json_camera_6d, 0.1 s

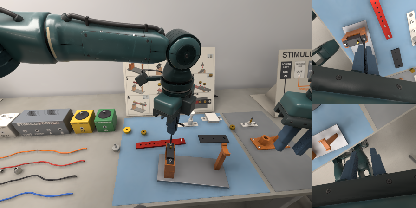R 291 92 311, 0 80 60, 96 16 -22, 26. L 44 66 389, 0 80 60, 58 -49 65, 3. Base. Head -6 37. Camera 1302, 0 -80 -60
{"right": {"position": [0.291, 0.092, 0.311], "rotation": [0.269, -0.579, 0.770, 0.963, 0.158, -0.217], "gripper": 0.026}, "left": {"position": [0.044, 0.066, 0.389], "rotation": [-0.813, -0.350, 0.466, 0.582, -0.490, 0.649], "gripper": 0.003}, "base": [0.000, 0.000, 0.000], "head": [-0.100, 0.650]}

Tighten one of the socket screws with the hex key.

{"right": {"position": [0.291, 0.092, 0.311], "rotation": [0.269, -0.579, 0.769, 0.963, 0.158, -0.217], "gripper": 0.026}, "left": {"position": [0.044, 0.068, 0.392], "rotation": [-0.812, -0.350, 0.466, 0.583, -0.489, 0.648], "gripper": 0.000}, "base": [0.000, 0.000, 0.000], "head": [-0.101, 0.650]}
